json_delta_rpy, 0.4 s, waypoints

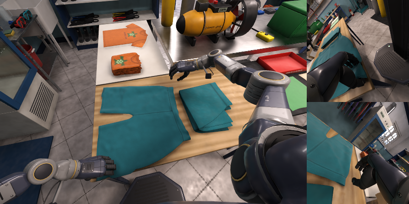R 640 -278 905, 19 34 -92, 25 89 38, 31, tips 15 24 124, 21 70 125, 4 70 125, -13 70 122, -28 73 109. L 227 175 816, 0 -2 -100, -1 100 -2, 54, tips 15 -14 125, 21 -81 125, 4 -86 125, -13 -81 121, -27 -82 110. Base. Camera 115 -27 1441, 57 -12 -81, -22 -98 -1

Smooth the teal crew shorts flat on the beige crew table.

{"right": {"position": {"x": 0.0, "y": -0.1, "z": -0.1}, "grip": 0.32, "thumb": {"thumb_x": 0.2, "thumb_y": 0.6, "thumb_z": 0.3}, "index": {"index_x": -0.1, "index_y": -1.5, "index_z": -0.1}, "middle": {"middle_x": 0.0, "middle_y": -0.4, "middle_z": -0.1}, "ring": {"ring_x": 0.1, "ring_y": -0.7, "ring_z": -0.1}, "little": {"little_x": 0.8, "little_y": -0.1, "little_z": 0.0}}, "left": {"position": {"x": 1.7, "y": 3.6, "z": 20.7}, "rotation": {"roll": 0.8, "pitch": 0.2, "yaw": 0.0}, "grip": 0.58, "thumb": {"thumb_x": -0.2, "thumb_y": 4.8, "thumb_z": -0.4}, "index": {"index_x": 0.0, "index_y": -2.3, "index_z": 0.0}, "middle": {"middle_x": 0.0, "middle_y": 1.1, "middle_z": -0.3}, "ring": {"ring_x": 0.0, "ring_y": -2.4, "ring_z": 0.0}, "little": {"little_x": 0.0, "little_y": -1.6, "little_z": -0.2}}, "base": {"forward": -0.3, "left": 0.3, "turn_left": 0.0}}
